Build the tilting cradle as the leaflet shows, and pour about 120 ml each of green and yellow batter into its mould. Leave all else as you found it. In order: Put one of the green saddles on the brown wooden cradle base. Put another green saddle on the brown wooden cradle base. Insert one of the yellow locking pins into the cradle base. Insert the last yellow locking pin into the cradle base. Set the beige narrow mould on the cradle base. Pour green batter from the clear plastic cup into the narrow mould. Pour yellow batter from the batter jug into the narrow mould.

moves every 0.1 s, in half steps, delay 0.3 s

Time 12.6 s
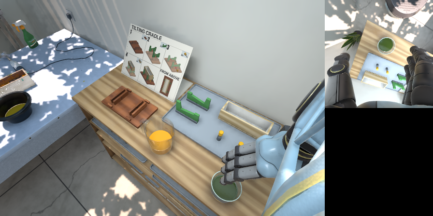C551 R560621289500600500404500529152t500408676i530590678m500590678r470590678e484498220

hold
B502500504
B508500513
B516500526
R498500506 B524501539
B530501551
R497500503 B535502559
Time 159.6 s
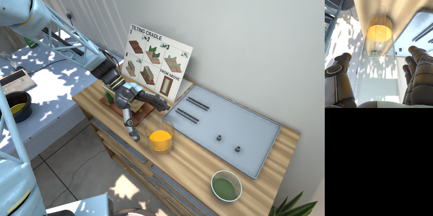C551 R482648355558571459558500582150t500412676i530586678m500586678r470586678e422507316

R518526488i500496500r500496500
R520530487t500502501i500499500m500499500r500500501
R522532488t500499500m500499500r500500499
R520530487t500502500i500497500m500496500r500497500
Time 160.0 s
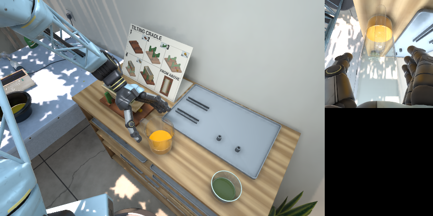C551 R484650354558571459558500582141t500417676i530582678m500581678r470582679e422508318

R518528488t500504499i500496500m500495500r500497499
R513520489m500496500r500496500
R510512494t500503500i500496500m500498500r500496500
R505506497t500503500
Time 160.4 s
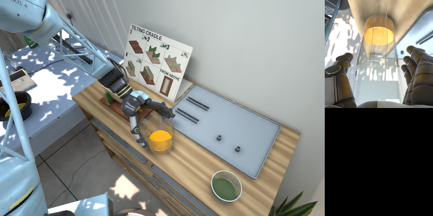C551 R488657351558571459558500582137t500418677i530579679m500578678r470580678e423511323

Rt500500501i500501500m500499500r500499500
Rt500506501i500498500m500495500r500497500
Rt500501500m500498500r500498500
Rt500504500i500494500m500496500r500495500
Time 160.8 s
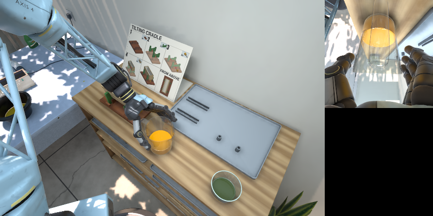C551 R490660350558571459558500582130t500422676i530575679m500575678r470576678e423512324

Rt500506499i500492500m500494500r500492500
Rt500509499i500490500m500490500r500490500
Rt500509500i500489500m500489500r500489500
Rt500496500i500489500m500489500r500489500
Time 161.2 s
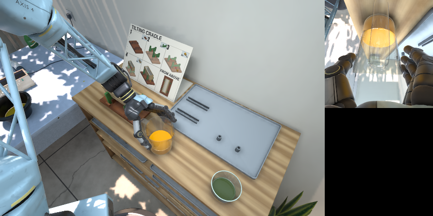C551 R490660350558571459558500582123t500425677i530572679m500571678r470572678e423512324

Ri500489500m500501500r500489500
Ri500489500r500501500
Ri500489500r500504500
Rt500509500i500501500m500497500r500498500
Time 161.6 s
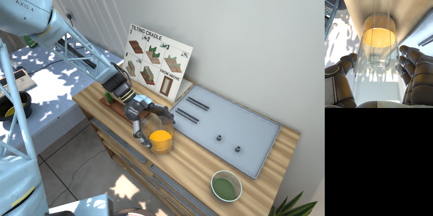C551 R490660350558571459558500582112t500427676i530559678m500563678r470560678e423512324

Rt500516501i500499500m500493500r500493500
Rt500520501i500495499m500491500r500490500
Rt500518501i500491499m500492500r500491500
Ri500490500r500490500
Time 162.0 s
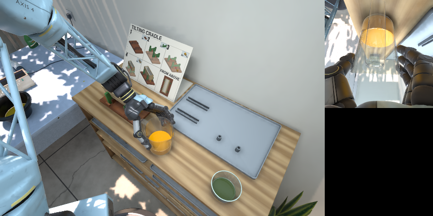C551 R490660350558571459558500582114t500426676i530556679m500563678r470560678e423512324

Rt500516501
hold
hold
R500496500
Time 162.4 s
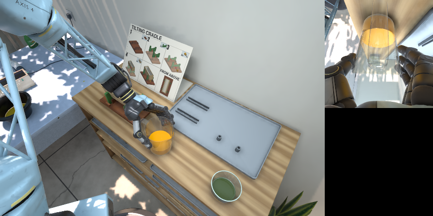C551 R490660350558571459558500582110t500429676i530556678m500562678r470559678e423512324

R500490500
R500482500
R500476500
R501472498
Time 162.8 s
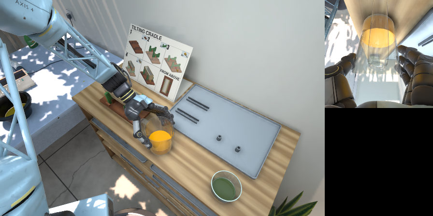C551 R490659350558571459558500582110t500429676i530556678m500562678r470559678e423512323

R499470498
R498476499
R498486501
R499494502
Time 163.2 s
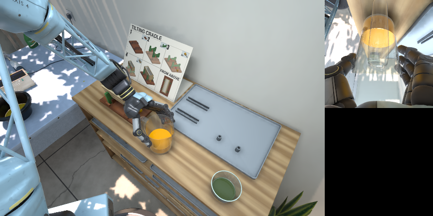C551 R490655350558571459558500582110t500429676i530556678m500562678r470559678e424509319

hold
hold
hold
R499488502t500521501i500488499m500490500r500488500
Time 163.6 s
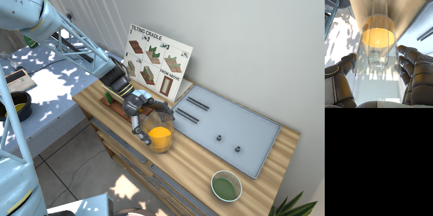C551 R490652350558571459558500582110t500429676i530556678m500562678r470559678e424508318

R497478503t500522501
R496462505501502502500
R493448510r500487500
R492438512501500502500
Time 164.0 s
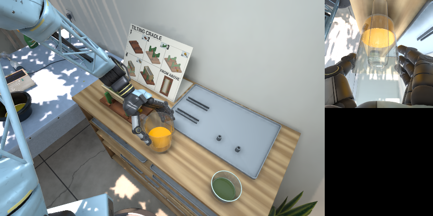C551 R490651350558571459558500582110t500429676i530556678m500562678r470559678e424507316

R492438514501500502500
R491440518501502502500
R487444523501502502500
R484450529503502503500
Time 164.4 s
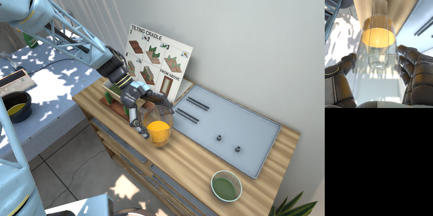C551 R488640352556572460558500581109t500429676i530556678m500562678r470559678e425502307

R480454534503502503500
R477460539503500505500
R472466542503500505500
R469470545505502505500
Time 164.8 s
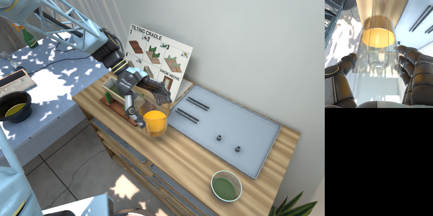C551 R485629358554575461559499581109t500429676i530556678m500562678r470559678e426499302

R468472549504502507500
R466474548504502507500
R464478548506502508500
R463482550508502508500
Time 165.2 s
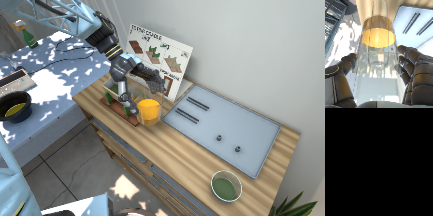C551 R479622367551578463560499580109t500429676i530556678m500562678r470559678e425500302

R463484550508502508500
R461488549506502508500
R458490546507502510500
R457492548509500511500
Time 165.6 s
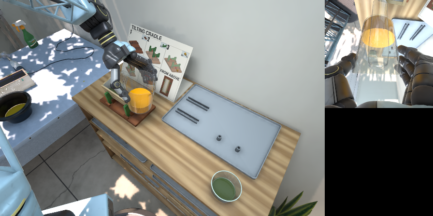C551 R471618378545582466561499579109t500429676i530556678m500562678r470559678e424501305

R459492549509500511500
R457494548507502510500
R455496548507502510500e504508516
R453494547509500511500
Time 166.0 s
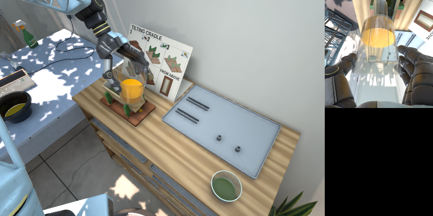C551 R462616389539587470562499579109t500429676i530556678m500562678r470559678e423503308

R456494546511500513500
R453496547511502513500
R454498545511502513500
R454498545511500513500
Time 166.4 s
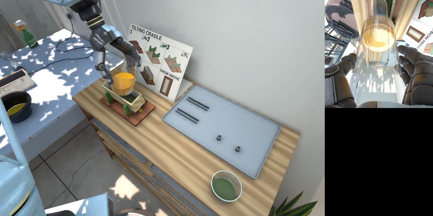C551 R453616399532591475562499578109t500429676i530556678m500562678r470559678e423505312

R455500543511500513500
R457502542513500514500
R458502540512502516500
R459504536512502516500
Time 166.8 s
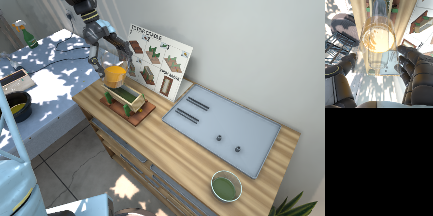C551 R443616410524595481563499578109t500429676i530556678m500562678r470559678e422507316

R461510535512500516500
R466514532514500516500
R470518527514500516500
R474522520512500516500
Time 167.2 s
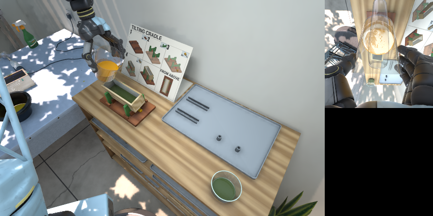C551 R433618419514598489564500577109t500429676i530556678m500562678r470559678e423509318

R477528516512500516500
R483528516513500514500
R487526511513500514500
R490520506509500511500
